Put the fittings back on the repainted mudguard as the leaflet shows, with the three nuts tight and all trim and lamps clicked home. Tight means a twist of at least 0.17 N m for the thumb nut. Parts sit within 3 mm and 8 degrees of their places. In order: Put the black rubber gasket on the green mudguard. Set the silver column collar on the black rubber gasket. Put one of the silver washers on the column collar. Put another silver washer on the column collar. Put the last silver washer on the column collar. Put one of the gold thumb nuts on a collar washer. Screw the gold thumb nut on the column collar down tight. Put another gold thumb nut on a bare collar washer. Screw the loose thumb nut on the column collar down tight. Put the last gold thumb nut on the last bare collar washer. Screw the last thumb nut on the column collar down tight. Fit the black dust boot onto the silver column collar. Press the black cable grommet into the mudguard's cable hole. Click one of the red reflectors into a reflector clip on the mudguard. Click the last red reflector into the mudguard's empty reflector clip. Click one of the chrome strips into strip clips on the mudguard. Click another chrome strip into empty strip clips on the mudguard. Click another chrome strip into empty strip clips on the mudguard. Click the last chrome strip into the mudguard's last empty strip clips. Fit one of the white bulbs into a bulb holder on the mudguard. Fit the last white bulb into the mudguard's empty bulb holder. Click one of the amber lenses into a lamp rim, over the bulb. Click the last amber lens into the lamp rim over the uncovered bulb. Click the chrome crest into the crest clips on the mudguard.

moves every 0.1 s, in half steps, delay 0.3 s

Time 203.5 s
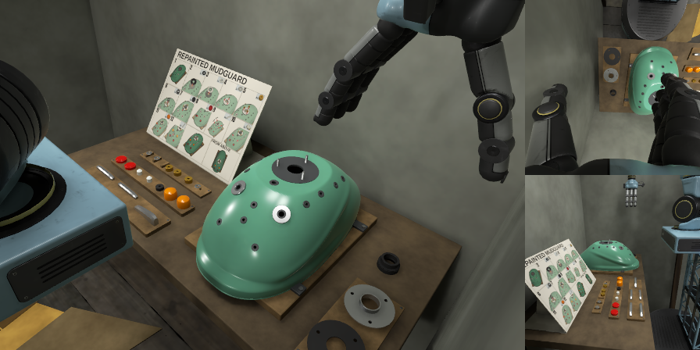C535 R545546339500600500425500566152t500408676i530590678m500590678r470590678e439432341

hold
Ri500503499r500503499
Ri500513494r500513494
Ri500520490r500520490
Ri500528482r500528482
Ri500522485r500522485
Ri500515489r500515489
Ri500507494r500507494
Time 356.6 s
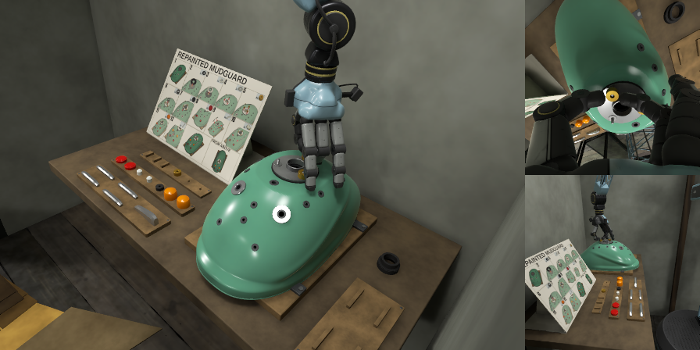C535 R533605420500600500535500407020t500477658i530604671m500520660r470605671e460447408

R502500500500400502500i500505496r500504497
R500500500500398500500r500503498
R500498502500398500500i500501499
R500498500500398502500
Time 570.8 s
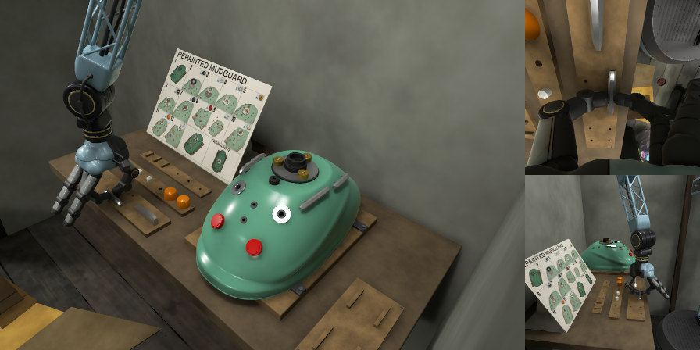C535 R414653432500600500434500425005t500483658i530621660m500512660r470622660e458478420

R502478500498498500500i500495503m500494497r500492505
R502466500496494499500t500505498i500493505m500493497r500492505
R504454501491488496500t500505497i500492505m500492496r500492505
R510446506488484494500i500492505r500492505
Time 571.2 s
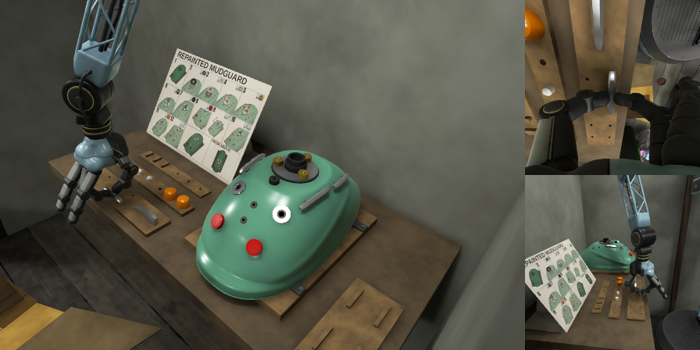C535 R414650432500600500434500425005t500483658i530613666m500512660r470613666e458475420

R514442507486482493500i500493504r500492505
R520442508484480493500i500493503r500493504e501454487
R531440509482476494500e535470474
R539440510481476496500i500495502r500497501
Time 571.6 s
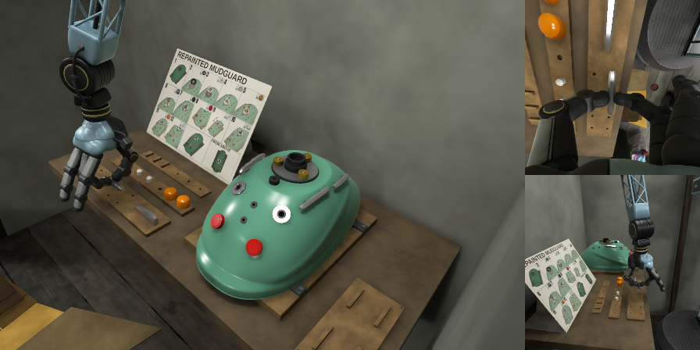C535 R416640433504600494442497419005t500484658i530605672m500511660r470604672e449463422

R550438513481474496500i500496502r500497501
R559440515479472497500
R565444516477472497500r500497501
R572448518477472497500
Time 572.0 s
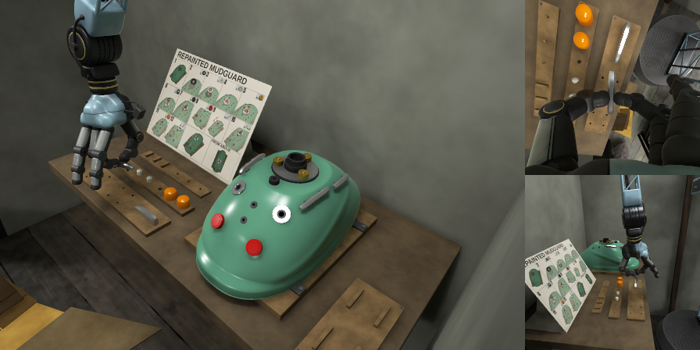C535 R423627435510598483457489411005t500484658i530598675m500511660r470598675e453455418

R576452520477472499500
R576456520477474499500
R582460516478474501500
R584464518478472501500
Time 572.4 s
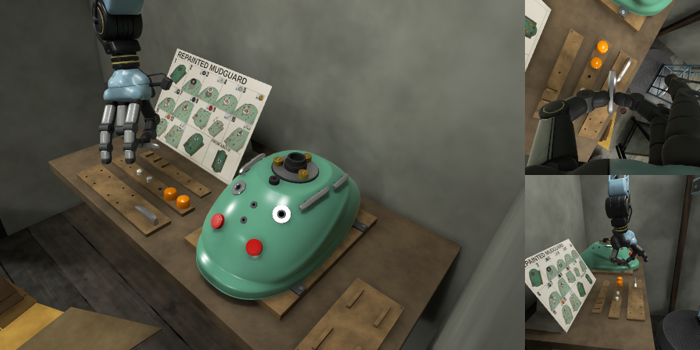C535 R438615438517594470477474406005t500484658i530595676m500511660r470595676e462451411

R588470519476472503500
R591474522476472503500
R595478521479474505500
R594480517479474505500
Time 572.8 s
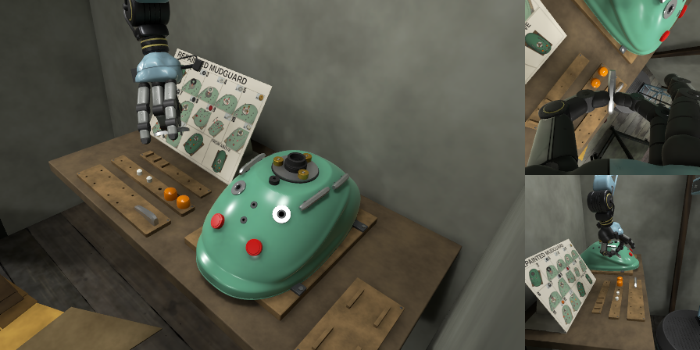C535 R456606442522588459496459409005t500484658i530595676m500511660r470594676e468451407

R594484516479472507500
R596486515477472509500
R599492510477474509500
R600496506479474509500
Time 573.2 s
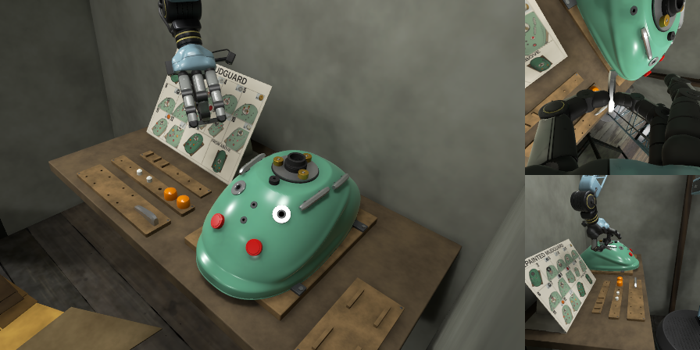C535 R476601446527582450517445418005t500484658i530595676m500511660r470594676e472457406

R600506500482474510500
R600514496482474512500
R589526486485476514500
R573532477486480511500
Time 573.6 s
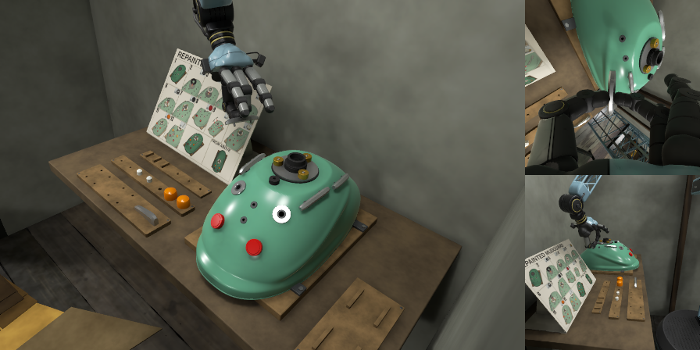C535 R498599448531576443537435434005t500484658i530595676m500511660r470594676e476465405

R550534474492484508500
R525530476495490505500
R511518483498494502500
hold
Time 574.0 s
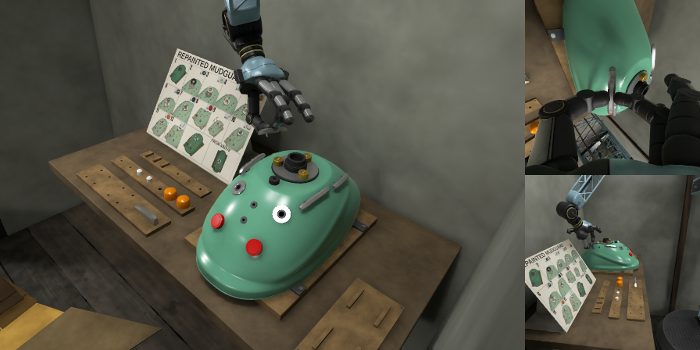C535 R515605445533572439553433449005t500484658i530595676m500511660r470594676e481475403

hold
hold
hold
hold
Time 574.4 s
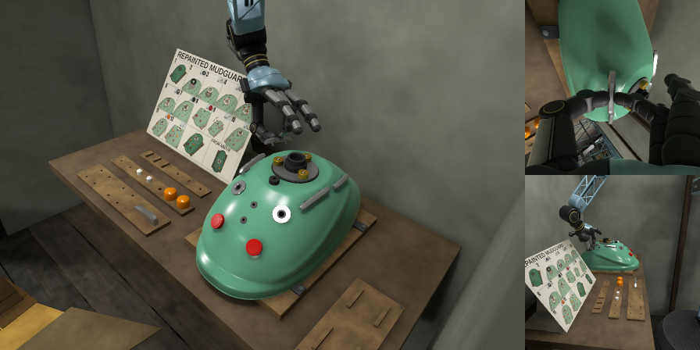C535 R518608442533572440557433451005t500484658i530595676m500511660r470594676e483477402

R505510493
R509518486502502498500
R509518486
R504512491
R501506496
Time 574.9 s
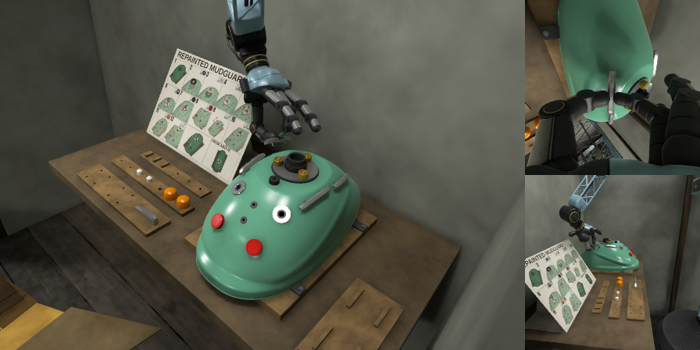C535 R518609442534572440556433451005t500484658i530595676m500511660r470594676e483478401

R504504499
R503500497
R503498495
R499500496
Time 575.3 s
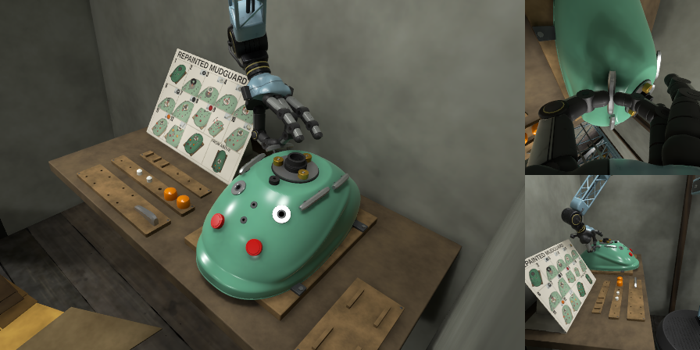C535 R519612440534572440555433451005t500483658i530595676m500511660r470594676e484479401

R498502498
R498504500
R500504502
R502504500
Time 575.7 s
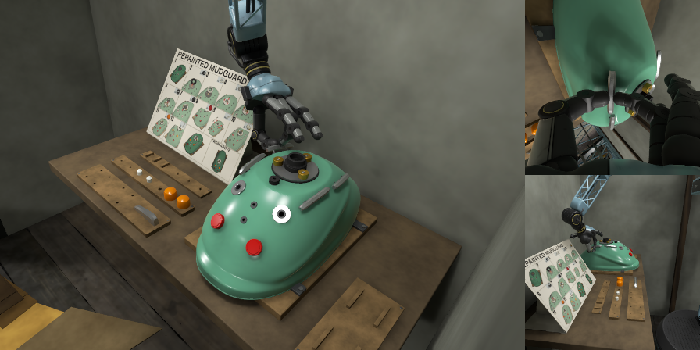C535 R519612439534572440555433450005t500483658i530595676m500511660r470594676e484479401

R503504495
R505506493
R503506493
R501504496
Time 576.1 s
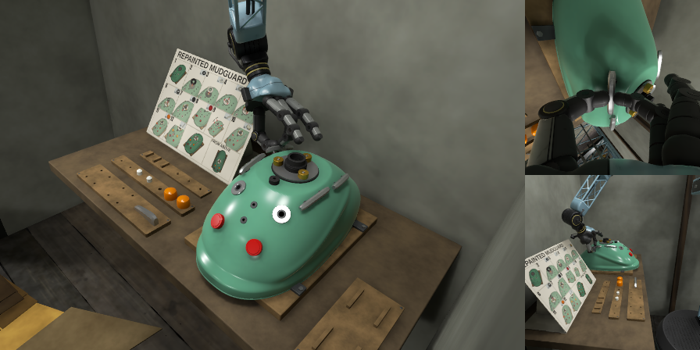C535 R519612439534572440555433451005t500483658i530595676m500511660r470594676e484479401

R501504496
hold
hold
R498500500t500505498i500499500m500493497
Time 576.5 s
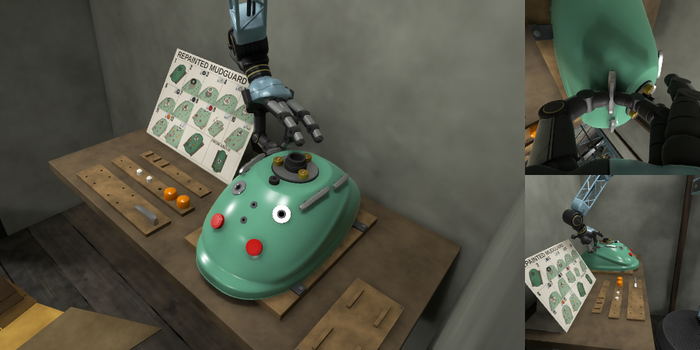C535 R520613438534572440555433451005t500484658i530595676m500512660r470594676e484480400

R497496503t500504499m500494498
R495492507i500502499m500495498r500502499
R496490509t500503498i500505498r500505498
R494486512i500507497m500496497r500507497
R494486512i500507497m500496498r500507496
Rt500501500i500507497r500506497
Ri500506497m500499500r500506497
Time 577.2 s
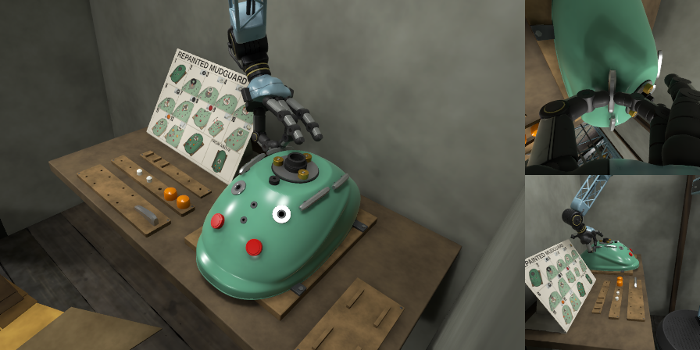C535 R519612439534572440555433451002t500485658i530596675m500510660r470596676e484479401

Ri500504497r500505497
Rt500501500i500503498m500499500r500504498
R497498503i500503498r500503498
R482488512507502503500t500499500i500506496m500502500r500506496
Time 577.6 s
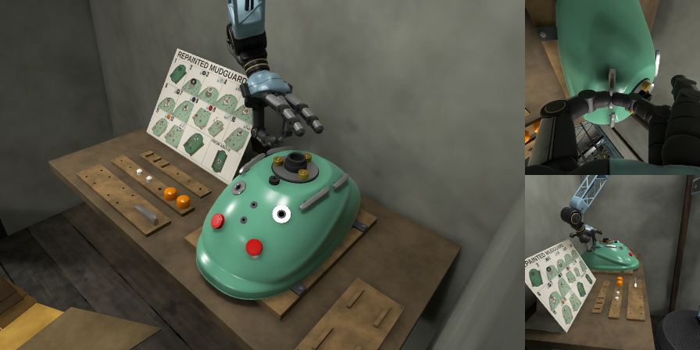C535 R518610441534572440555433451000t500486657i530605672m500508659r470604671e483478401

R464480523513504505500t500494501i500512492m500508501r500511492
R440482526523506509500t500491502i500515489m500512501r500515489
R418492527529508510500t500492501i500512490m500511501r500512491
R403502526531510511500t500495500r500507494
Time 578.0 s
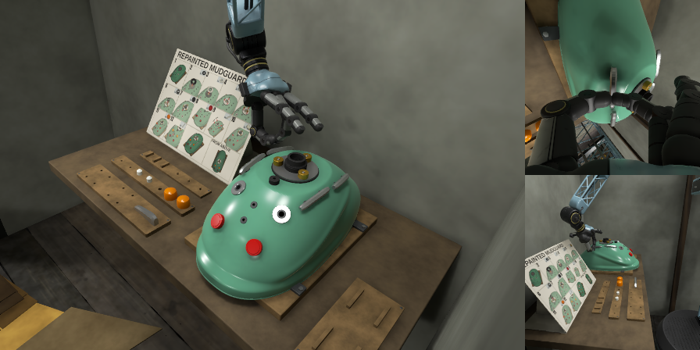C535 R517609442533574441555434449000t500486657i530609669m500508659r470609669e483477401

R395510526532510513500i500503497
R394516522532512513500i500505496
R395522518529512512500i500505496r500503497e502478491
R398528519525512511500i500504496e496486499
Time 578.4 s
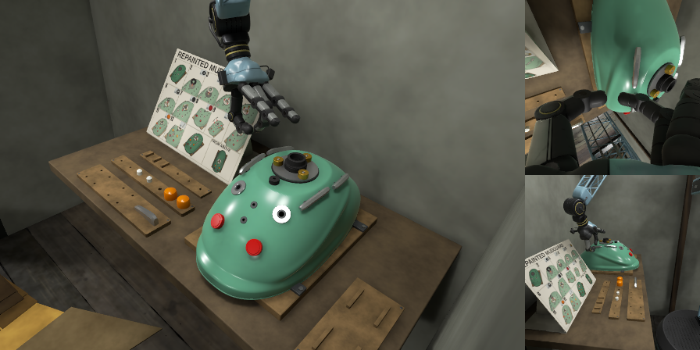C535 R500608448525586455556449435018t500478658i530621660m500520660r470624658e485467397

R398532519523512511500i500501499
R400538519521512512500i500501499
R401542516521512510500i500503497
R402546512518512508500i500503497
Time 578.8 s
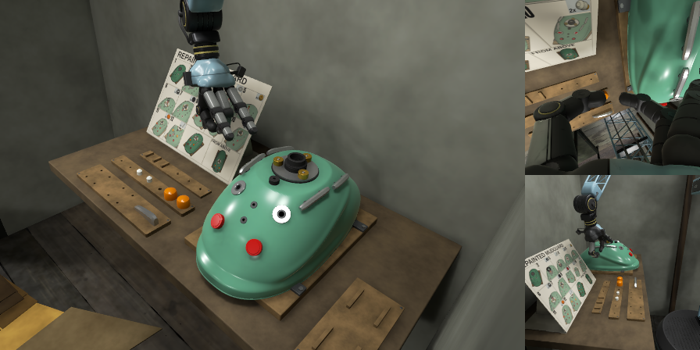C535 R477613453515595473553469421020t500477658i530624658m500521660r470622660e485462396

R404550512516512507500
R410554510512514506500
R410558512510512506500
R413560514509512504500
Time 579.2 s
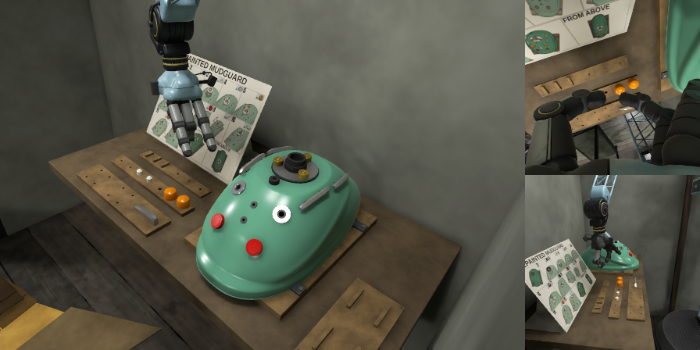C535 R455622457507599486547484413020t500477658i530623659m500521660r470622659e481464400

R415560513507512503500
R431552512504510501500
R448544508504506501500
R472534504502504502500
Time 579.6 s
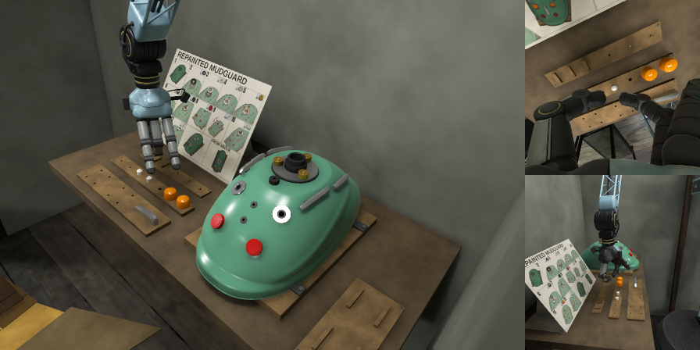C535 R435634460503600493539492408020t500477658i530623659m500521660r470622659e473473409

R490526500
R498514500
R500506500502500500500
hold
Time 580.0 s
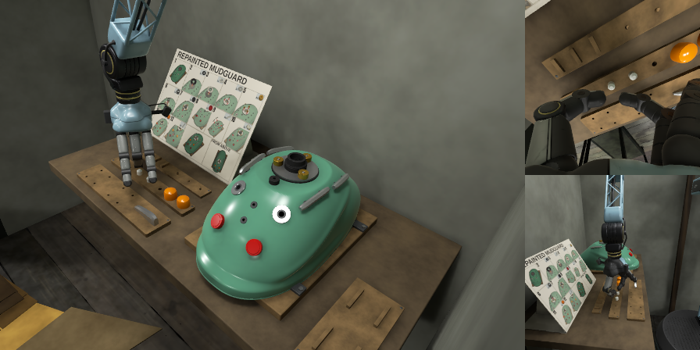C535 R423644462502600494533494406020t500477658i530623659m500521660r470622659e466481416

R500498500
hold
hold
R501520496
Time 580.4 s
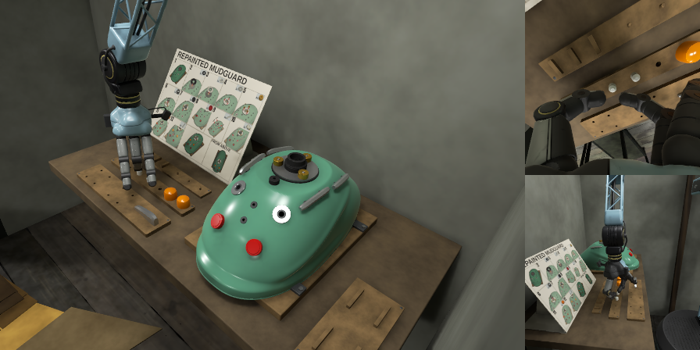C535 R423646462502600495533495406020t500477658i530623659m500521660r470622659e465482416

R503536493
R501532496
R500518500
R500508498
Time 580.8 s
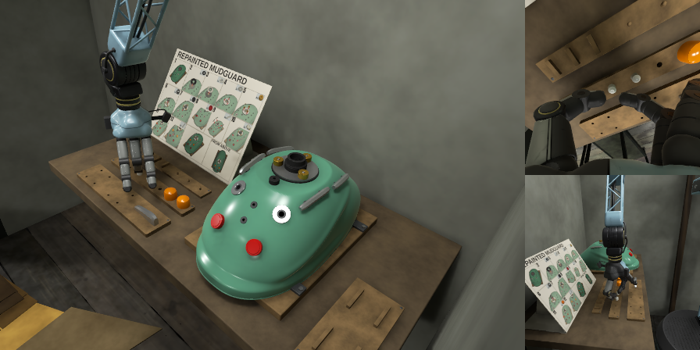C535 R423649461502600495533495406020t500477658i530623659m500521660r470622659e465483416

hold
hold
Rt500502500i500502498m500498500r500503497
Rt500505500m500495500
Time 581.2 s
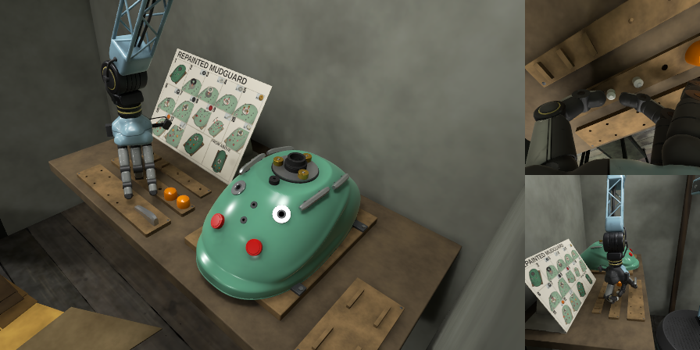C535 R423653461502600495533495406020t500477658i530623659m500521660r470622659e465487417

hold
Rt500504500m500495500r500503497
Rt500503500m500495500
Rt500498500m500495500
Rt500499500m500499500
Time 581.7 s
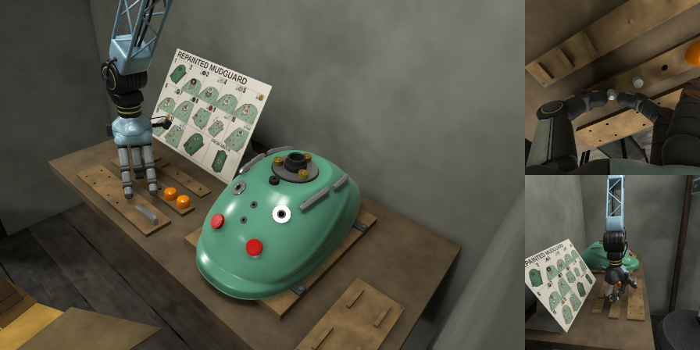C535 R423653461502600495533495406012t500481658i530622660m500517660r470621660e465487417

Rt500501499i500502498m500498498r500503497
R500500500t500503498i500499500m500497497r500500499
R500494500i500497502r500498502
R500488500t500504499i500497502m500497499r500498502
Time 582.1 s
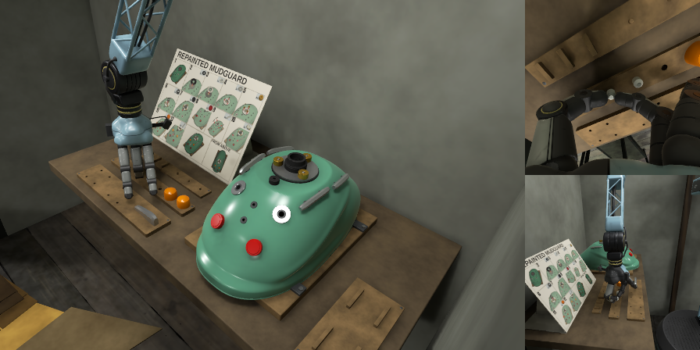C535 R423653461502600495533495406010t500481658i530621660m500513660r470621660e465487417

R500482500i500499501m500496499r500499501
R500478498t500504499i500501500r500497502
R506468490500498498500t500504498i500499500m500493497r500495503
R514456482501494494500t500505497i500497502m500492496r500495504
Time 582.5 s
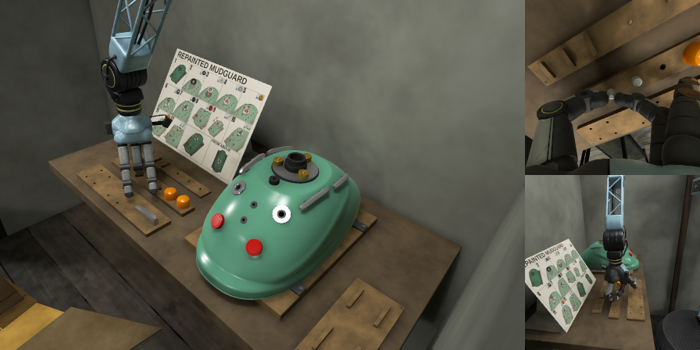C535 R423651461502600495533495406008t500482657i530613667m500513659r470617664e465486417

R531446466504488489500i500493504r500492505
R544442449505484485500i500492505r500492505
R553442437504482483500i500492505r500494504
R558444431502482481500i500492504r500494504
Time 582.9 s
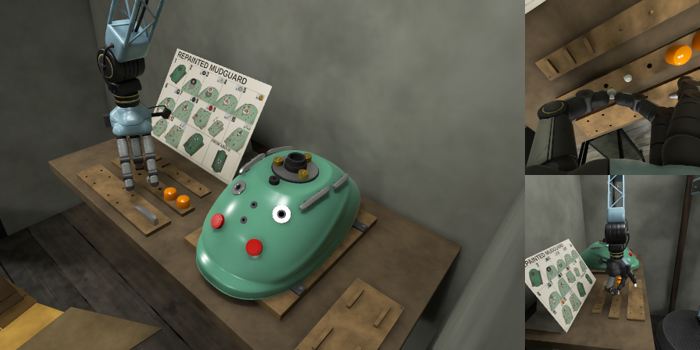C535 R425643458505600496536495407007t500483658i530612667m500513660r470612667e465478416

R562446430502484481500
R562448430501484479500i500495502r500497501
R564450430499482480500i500495502r500500499
R566452432499482480500i500495502r500500499
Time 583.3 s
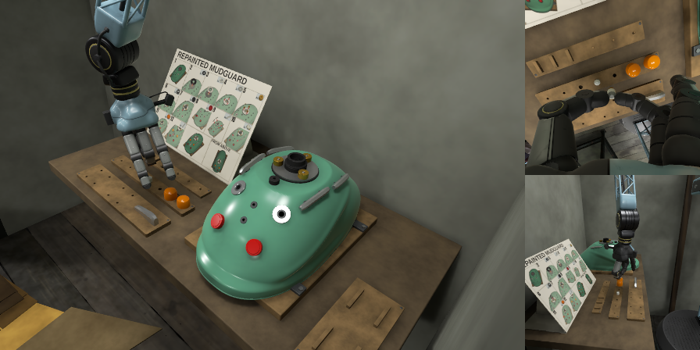C535 R438630445518598502547493412007t500483658i530601673m500513660r470604673e464460413

R566456432499484480500r500496502
R566458430499484480500r500494503
R566458432499484478500
R568458431499484478500
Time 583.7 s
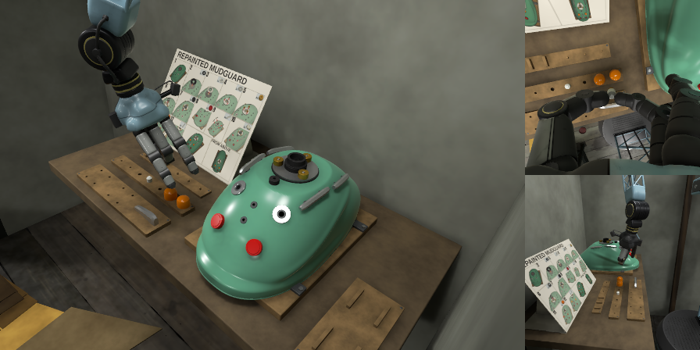C535 R452619430532595506557486419007t500483658i530596676m500513660r470602673e465447407

R566458432497484478500r500497501e520474469
R566460430497484478500e520478471
R564464430498486480500e519484473
R560470437498488480500e517490478
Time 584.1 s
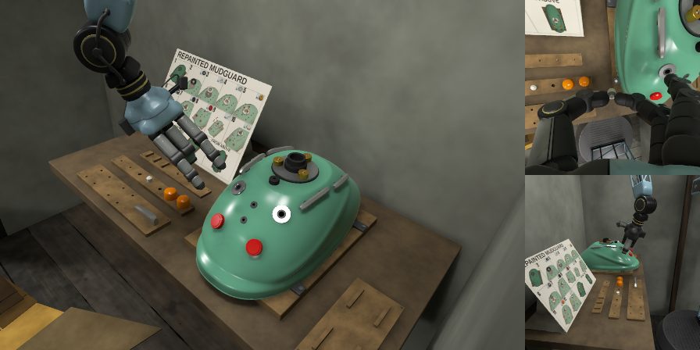C535 R468610415545589511564476427007t500483658i530595676m500513660r470596676e469439400

R552478449498490482500
R541488464497492486500
R529504483498496490500
R519516496499498494500
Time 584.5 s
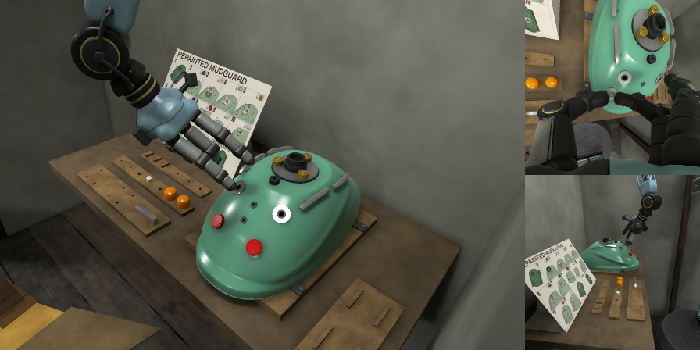C535 R481602401556582515568466435007t500483658i530595676m500513660r470594676e473434393

R511514502
hold
hold
hold
